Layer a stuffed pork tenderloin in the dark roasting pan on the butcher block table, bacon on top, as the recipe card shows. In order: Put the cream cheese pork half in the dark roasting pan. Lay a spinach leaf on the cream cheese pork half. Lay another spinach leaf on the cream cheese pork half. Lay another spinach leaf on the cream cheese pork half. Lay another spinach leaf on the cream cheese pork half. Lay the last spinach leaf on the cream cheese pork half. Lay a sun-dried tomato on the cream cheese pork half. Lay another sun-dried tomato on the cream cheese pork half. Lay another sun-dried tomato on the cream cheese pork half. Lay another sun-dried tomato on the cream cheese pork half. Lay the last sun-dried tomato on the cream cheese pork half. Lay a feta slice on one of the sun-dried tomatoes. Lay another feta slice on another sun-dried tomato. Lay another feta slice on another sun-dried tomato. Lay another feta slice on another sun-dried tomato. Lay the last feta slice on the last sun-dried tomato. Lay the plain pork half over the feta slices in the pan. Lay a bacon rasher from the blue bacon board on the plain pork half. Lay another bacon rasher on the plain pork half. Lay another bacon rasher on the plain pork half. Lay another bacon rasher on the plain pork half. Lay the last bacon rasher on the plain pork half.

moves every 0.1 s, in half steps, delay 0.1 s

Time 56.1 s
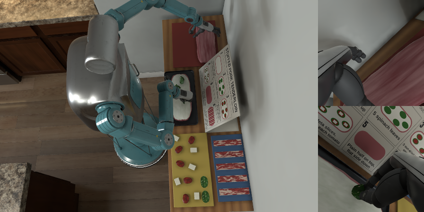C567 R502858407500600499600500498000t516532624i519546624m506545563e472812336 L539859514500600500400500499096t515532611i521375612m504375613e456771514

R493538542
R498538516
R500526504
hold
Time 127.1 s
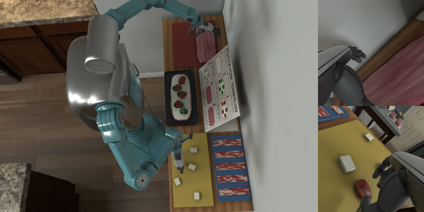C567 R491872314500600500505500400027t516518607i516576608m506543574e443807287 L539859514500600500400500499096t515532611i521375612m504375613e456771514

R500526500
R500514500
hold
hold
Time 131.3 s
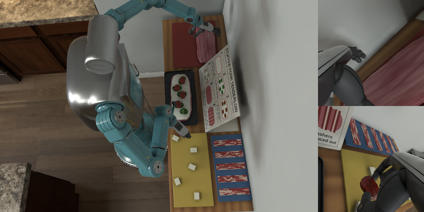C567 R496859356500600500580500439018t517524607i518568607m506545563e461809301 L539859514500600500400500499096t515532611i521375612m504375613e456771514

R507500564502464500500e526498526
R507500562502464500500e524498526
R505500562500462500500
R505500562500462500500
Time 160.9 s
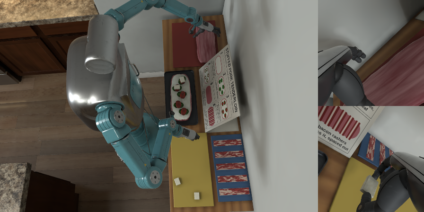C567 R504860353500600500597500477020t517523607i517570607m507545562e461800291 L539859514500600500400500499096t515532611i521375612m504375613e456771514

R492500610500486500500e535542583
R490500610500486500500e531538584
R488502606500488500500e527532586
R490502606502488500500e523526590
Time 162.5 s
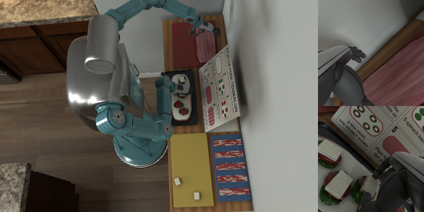C567 R498868417500600500600500502020t517523607i517570607m507545562e469814343 L539859514500600500400500499096t515532611i521375612m504375613e456771514

hold
Rt499503499i500497499
Rt499500500i500499500
Rt500499500i500501500
Rt500498500i500502500
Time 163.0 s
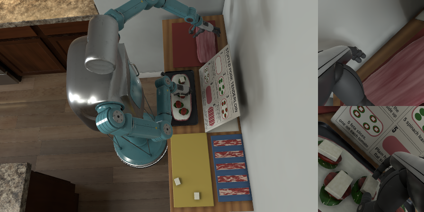C567 R498868417500600500600500502020t517523607i517570608m507545562e469814343 L539859514500600500400500499096t515532611i521375612m504375613e456771514

Rt500497500i500502500
Rt500497500i500503500
Rt499496500i499505500m500499504
Rm500498507
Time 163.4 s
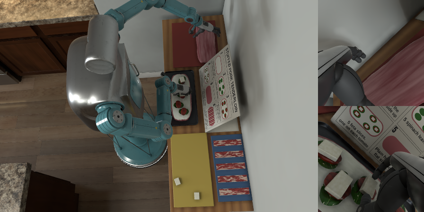C567 R498868416500600500600500502025t517519607i517573608m507545563e469814343 L539859514500600500400500499096t515532611i521375612m504375613e456771514

Rm500499508
Rm500500506
Rm500500505
hold
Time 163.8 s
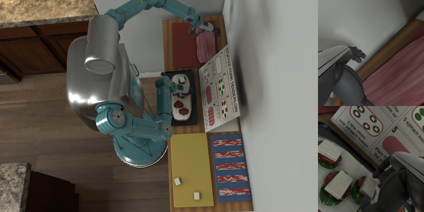C567 R498868416500600500600500502028t516517607i516577608m507544572e469814343 L539859514500600500400500499096t515532611i521375612m504375613e456771514

R500490500
R500470498
R500458482
R497460452500498500500
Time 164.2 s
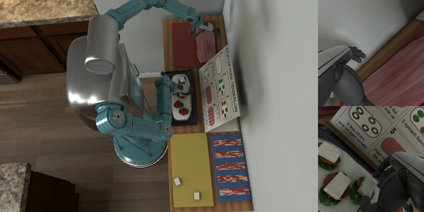C567 R498864416500600500600500503028t516517607i516577608m507543574e471813341 L539859514500600500400500499096t515532611i521375612m504375613e456771514

R493474422e509490420
R494490402500496500500e502486400
R492498394500494500500e492484390
R490500392e484480388
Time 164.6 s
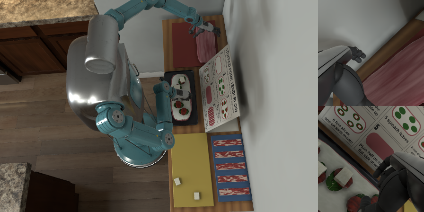C567 R497860399500600500600500505028t516517607i516577608m507543574e471810321 L539859514500600500400500499096t515532611i521375612m504375613e456771514

R490500390498496500500e478470390
R492500390498494500500e472460388
R492500390500494500500e466452391
R492500392500494502500
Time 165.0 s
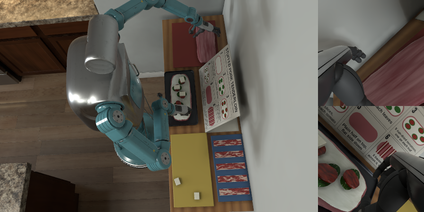C567 R495859378501600500600499508028t516517607i516577608m507543574e467805303 L539859514500600500400500499096t515532611i521375612m504375613e456771514

R492502392500496502500
R492502392500496500500
R492500392500494500500
R490500392500494500500
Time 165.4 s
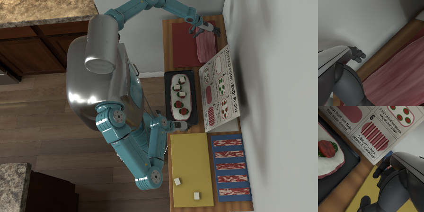C567 R493860352500600500599500513028t516517607i516577608m507543574e454788277 L539859514500600500400500499096t515532611i521375612m504375613e456771514

R490500390500496500500
R490500390500496500500
R492502390500494500500
R492506392500494500500
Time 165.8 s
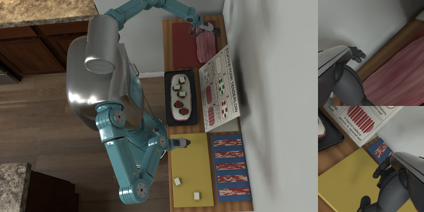C567 R490859329501600500599499517028t516517607i516577608m507543574e441771266 L539859514500600500400500499096t515532611i521375612m504375613e456771514

R492508392500496500500
R492508392500496500500
R494510396500494502500
R493510404
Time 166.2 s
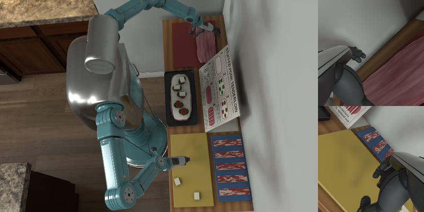C567 R489861309501600500598499520028t516517607i516577608m507543574e435760263 L539859514500600500400500499096t515532611i521375612m504375613e456771514

R493510418500496500500
R495508436
R497506458
R498502480
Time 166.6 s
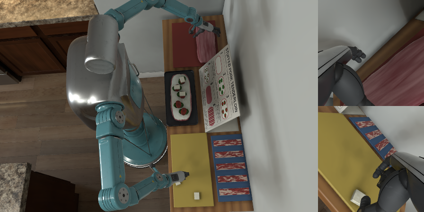C567 R487863290500600500597500523028t516517607i516577608m507543574e431754262 L539859514500600500400500499096t515532611i521375612m504375613e456771514

hold
hold
R500500502
R500510502500496500500t501505500i501495500
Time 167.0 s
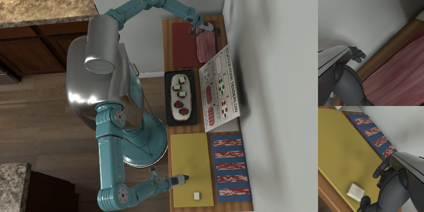C567 R487863288500600500597500523028t516517607i516577608m507543574e431754262 L539859514500600500400500499096t515532611i521375612m504375613e456771514

R500528502500490500500t501505499i501496499
R500544502500486500500t500502500i500498500
R500550502500488500500t500501499i500498499
R498546502500490500500t500506499i501493498m500500498
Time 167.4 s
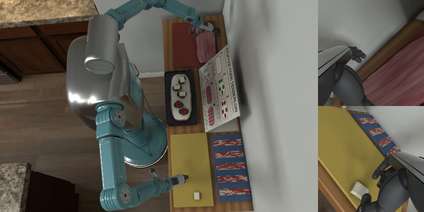C567 R487870289500600500595500530023t516521606i517573607m507543574e434760263 L539859514500600500400500499096t515532611i521375612m504375613e456771514

R498534500t501500500i500500501m499500500
R500518500t500503500i500496500m500500499
R500508500t500498500i499503501m500500501
Rt500499500
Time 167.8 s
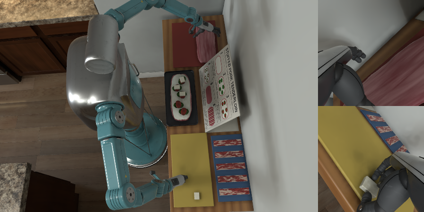C567 R487876289500600500594500533018t517524606i517569607m506543573e436764264 L539859514500600500400500499096t515532611i521375612m504375613e456771514

hold
hold
Rt501504500i501495500
hold
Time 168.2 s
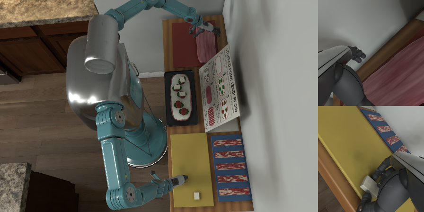C567 R487876289500600500594500533020t517522606i517572607m506543574e436764264 L539859514500600500400500499096t515532611i521375612m504375613e456771514

hold
Rt500502500i500495500
hold
Rt500502500i500498500
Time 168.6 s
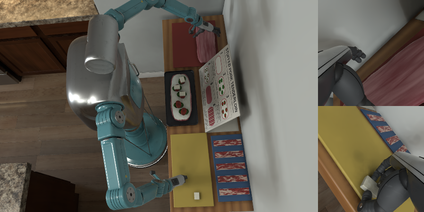C567 R487876289500600500594500533013t517526606i517565608m506543574e436764264 L539859514500600500400500499096t515532611i521375612m504375613e456771514

Rt500499500
Rt500502499i501497499m500500498
Rt500504499i501495498m500500497
Rm500500497
R500496500t501505499i501494498m500500497
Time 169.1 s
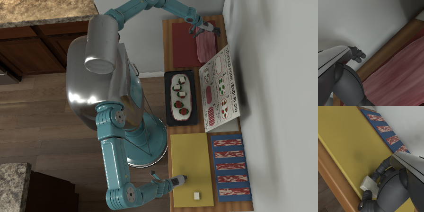C567 R487876289500600500594500533012t517527606i518564608m506543571e436764264 L539859514500600500400500499096t515532611i521375612m504375613e456771514

R500488500m500500497
R500478500t500506498i501493498m500500497
R500470500m500500497
R500464500
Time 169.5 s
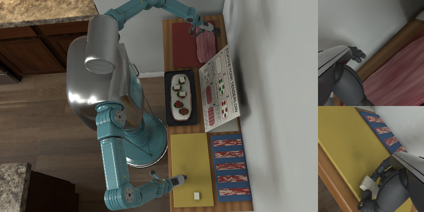C567 R487872289500600500594500533011t518528607i518564608m506543567e435761263 L539859514500600500400500499096t515532611i521375612m504375613e456771514

R500462500i501493497m500500497
R502470500
R502486502
R500496500m500501498
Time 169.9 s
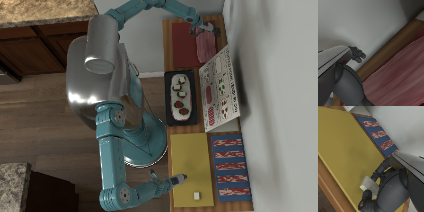C567 R487866289500600500594500533011t518528607i518564608m506543565e432757262 L539859514500600500400500499096t515532611i521375612m504375613e456771514

hold
R500500500
R502498514500502500500
R503494534
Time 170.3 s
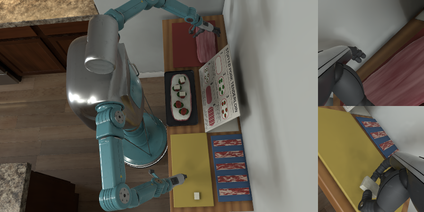C567 R487866289500600500594500533012t518528607i518564608m506544563e432756262 L539859514500600500400500499096t515532611i521375612m504375613e456771514

R503490558500504500500
R503484578500506500500
R503482594500508500500
R502482604500508500500
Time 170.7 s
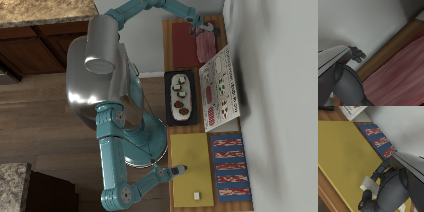C567 R488863303501600500596499529012t518528607i518564608m506544563e434758263 L539859514500600500400500499096t515532611i521375612m504375613e456771514

R504486608500508500500
R504488610500510500500e542560519
R504492610500510500500
R506496610500508500500
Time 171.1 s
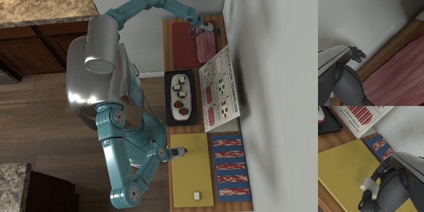C567 R489860329501600500598499522012t517528607i518564608m506544563e442771266 L539859514500600500400500499096t515532611i521375612m504375613e456771514

R502500610500508500500
R502500610500508500500
R504500610500510500500e561586573
R506500610500510500500
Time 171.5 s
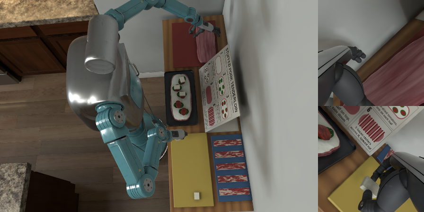C567 R489860350500600500599500517012t517528607i518564608m506544563e451785275 L539859514500600500400500499096t515532611i521375612m504375613e456771514

R506502610498510500500
R504502612500510500500
R502502612500508500500e538562611
R504502610500508500500e534550615
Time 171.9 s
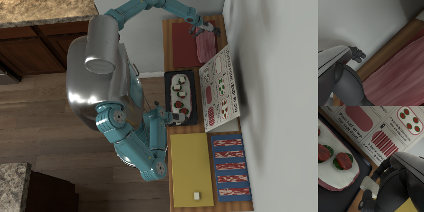C567 R491861376500600500600500509011t517528607i518564608m506544563e464806301 L539859514500600500400500499096t515532611i521375612m504375613e456771514

R504502606500508498500e526542612
R504504600500508498500e516534608
R503514582500506500500e507524588
R501530556500504500500e497516560
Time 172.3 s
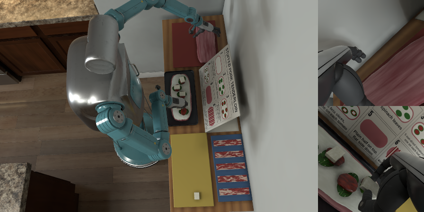C567 R492862397500600499600500503012t517528607i518564608m506544563e468813323 L539859514500600500400500499096t515532611i521375612m504375613e456771514

R500536530
R500530512
R500520502
hold
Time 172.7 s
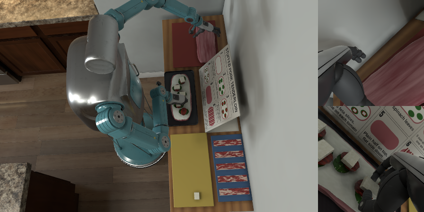C567 R492868401500600499600500502012t517528607i518564608m506544563e467815327 L539859514500600500400500499096t515532611i521375612m504375613e456771514

hold
hold
Rt500502499i500496499
Rt500500499i500499500
Rt500499500i500501500
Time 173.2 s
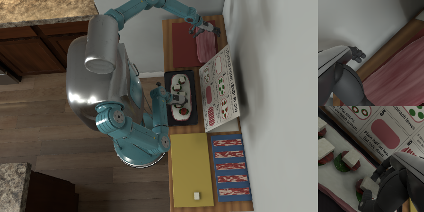C567 R492869401500600500600500502012t517528607i517565609m506544563e466815327 L539859514500600500400500499096t515532611i521375612m504375613e456771514

Rt500498500i500502499
Rt500497500i500502499
Rt500497501i500503500
Rt499495500i499506500m500499504
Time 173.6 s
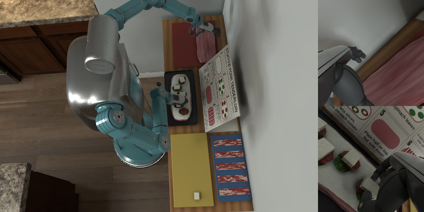C567 R492869401500600500600500502016t517525607i517567608m506544563e466815327 L539859514500600500400500499096t515532611i521375612m504375613e456771514

Rt499497500m500500506
Rm500500506
Rm500500506
Ri500500499m500500505
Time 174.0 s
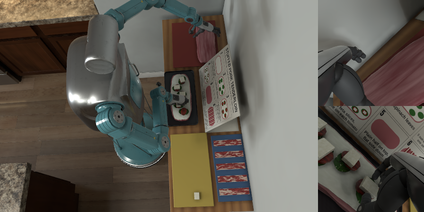C567 R492868401500600500600500502022t516522607i516572608m506544569e466815327 L539859514500600500400500499096t515532611i521375612m504375613e456771514

Rm500500504
R500488500
R500468498
R504458480
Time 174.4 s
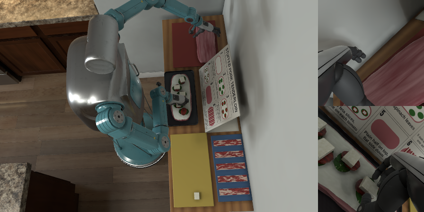C567 R492867401500600500600500502022t516522607i517572607m506544574e467815327 L539859514500600500400500499096t515532611i521375612m504375613e456771514

R509462452
R511474422e503474422
R516488400e496466402
R518498390e486462394
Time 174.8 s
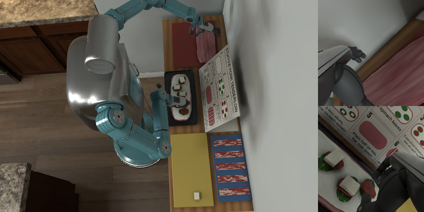C567 R493860389500600500600500502022t516522607i517572607m506544574e467809312 L539859514500600500400500499096t515532611i521375612m504375613e456771514

R518500390e478456396
R518500390500502500500e472448400
R518500388e467440403
R518500388
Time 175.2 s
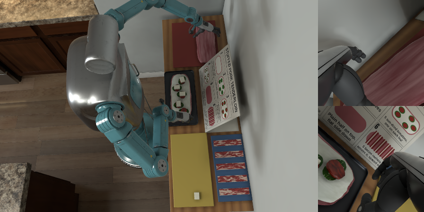C567 R497859365501600500600500502022t516522607i517572607m506544574e462799290 L539859514500600500400500499096t515532611i521375612m504375613e456771514

R518500388
R518500388
R518500390
R518500390
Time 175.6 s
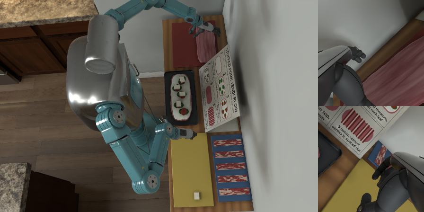C567 R501859341500600500600500502022t516522607i517572607m506544574e452784274 L539859514500600500400500499096t515532611i521375612m504375613e456771514

R518500390
R516500388
R518502388500502500500
R520504388
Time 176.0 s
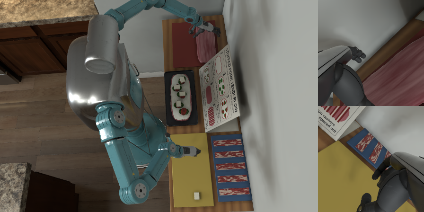C567 R505860318500600500600500501022t516522607i517572607m506544574e443771266 L539859514500600500400500499096t515532611i521375612m504375613e456771514

R518504388
R518506388
R518508388
R518508392
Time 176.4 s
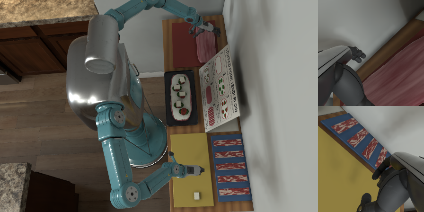C567 R508861294500600500600500501022t516522607i517572607m506544574e438763264 L539859514500600500400500499096t515532611i521375612m504375613e456771514

R516508402
R513508416
R511508434
R509504456
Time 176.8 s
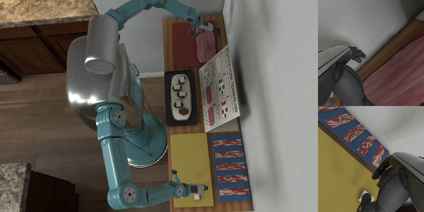C567 R511863274500600500600500501022t516522607i517572607m506544574e438763264 L539859514500600500400500499096t515532611i521375612m504375613e456771514

R504502480
hold
hold
hold
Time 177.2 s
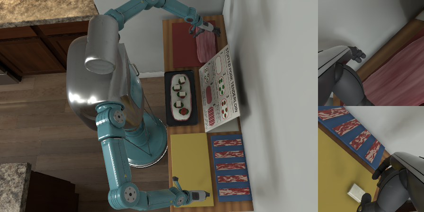C567 R512863270500600500600500501022t516522607i517572607m506544574e438763264 L539859514500600500400500499096t515532611i521375612m504375613e456771514

R500520500
R502538498500502500500
R502548498
R502548498
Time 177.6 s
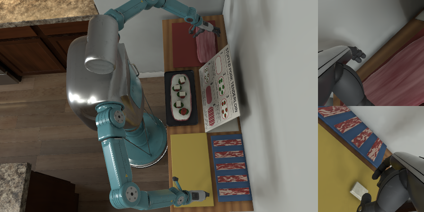C567 R512867270500600500600500500022t516522607i517572607m506544574e440766265 L539859514500600500400500499096t515532611i521375612m504375613e456771514

R500540500
R500528500
hold
hold
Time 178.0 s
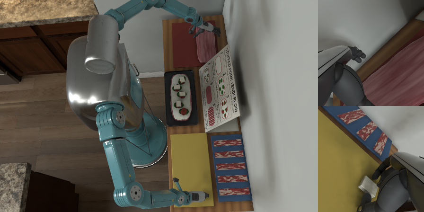C567 R512876270500600500600500500022t516522607i517572607m506544574e441773267 L539859514500600500400500499096t515532611i521375612m504375613e456771514

hold
R500500500
Rt500503499i500498500
Rt501505499i501495500
hold
Ri501495500
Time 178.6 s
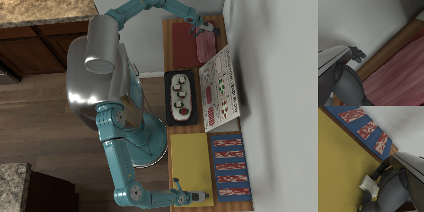C567 R512876270500600500600500500017t517525606i517569607m506544574e441773267 L539859514500600500400500499096t515532611i521375612m504375613e456771514

Ri500496500
Rt500501500i500496500
Rt500498500i499500500
Rt500500499i500499499m500500499
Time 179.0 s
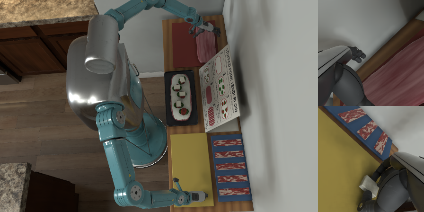C567 R512876270500600500600500500014t517526606i517565608m506544574e441773267 L539859514500600500400500499096t515532611i521375612m504375613e456771514

Rt500503499i501497498m500500497
Rt500505499i501495498
Rm500500497
R500494500t500504499i500494499m500500497
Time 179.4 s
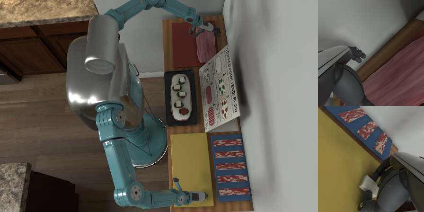C567 R512876270500600500600500500012t517527606i518565607m506544571e441773267 L539859514500600500400500499096t515532611i521375612m504375613e456771514

R500484500m500500497
R500474500t500505498i501493498m500500497
R500466502m500500497
R500462500
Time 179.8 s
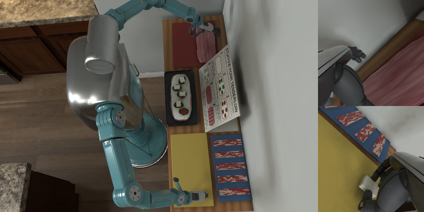C567 R512871270501600500600499500012t517528606i517565608m507544567e440769265 L539859514500600500400500499096t515532611i521375612m504375613e456771514

R498466500m500500497
R498480500
hold
Rm500501498
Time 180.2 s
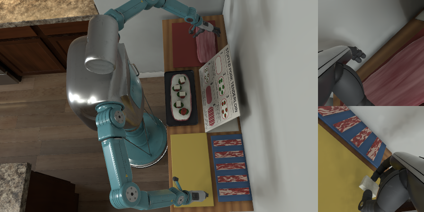C567 R512866270500600500600500500012t517528606i517565608m507544564e439765264 L539859514500600500400500499096t515532611i521375612m504375613e456771514

hold
R500498504
R498494522
R495490544
R493486566
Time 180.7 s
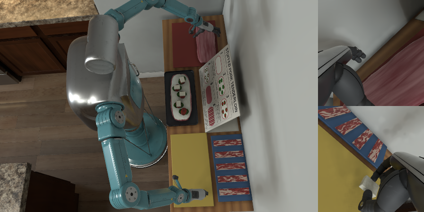C567 R512865275500600500600500500012t517528606i517565608m507545562e439765264 L539859514500600500400500499096t515532611i521375612m504375613e456771514

R491484582
R491484596
R490484604
R488488608
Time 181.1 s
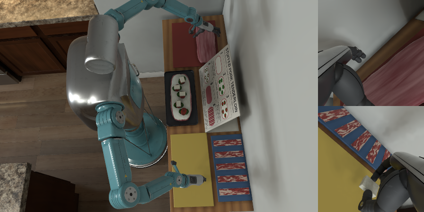C567 R510862294500600500600500500012t517528606i517565608m507545562e439766264 L539859514500600500400500499096t515532611i521375612m504375613e456771514

R486492608
R486496608502498502500
R486500606
R488500606500498500500e534556529
